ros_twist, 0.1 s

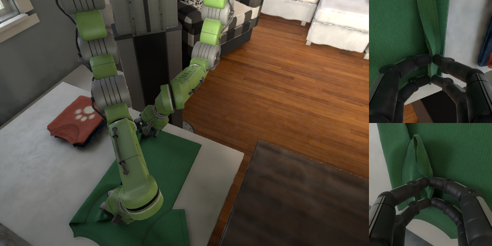R 518 -260 783, -34 -37 -87, 58 64 -50, 0, tips 18 -9 144, 18 6 143, -18 8 144, -18 -7 144. L 241 -110 783, -34 -37 -87, -58 -64 50, 0, tips 18 9 144, 18 -6 143, -18 -7 143, -18 9 144. Base. Camera 828 -142 1490, -61 20 -76, 31 95 0

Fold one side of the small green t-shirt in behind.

right_twist: {linear: {x: 0.011, y: 0.014, z: -0.001}, angular: {x: 0.00, y: 0.00, z: 0.00}}
right_gripper: {position: 0.000}
right_thumb: {thumb_x: 0.000, thumb_y: 0.000, thumb_z: 0.000}
right_index: {index_x: 0.000, index_y: 0.000, index_z: 0.000}
right_middle: {middle_x: 0.000, middle_y: 0.000, middle_z: 0.000}
right_ring: {ring_x: 0.000, ring_y: 0.000, ring_z: 0.000}
left_twist: {linear: {x: 0.006, y: 0.012, z: 0.004}, angular: {x: 0.00, y: 0.00, z: 0.00}}
left_gripper: {position: 0.000}
left_thumb: {thumb_x: 0.000, thumb_y: 0.000, thumb_z: 0.000}
left_index: {index_x: 0.000, index_y: 0.000, index_z: 0.000}
left_middle: {middle_x: 0.000, middle_y: 0.000, middle_z: 0.000}
left_ring: {ring_x: 0.000, ring_y: 0.000, ring_z: 0.000}
cmd_vel: {linear: {x: 0.000, y: 0.000}, angular: {z: 0.00}}
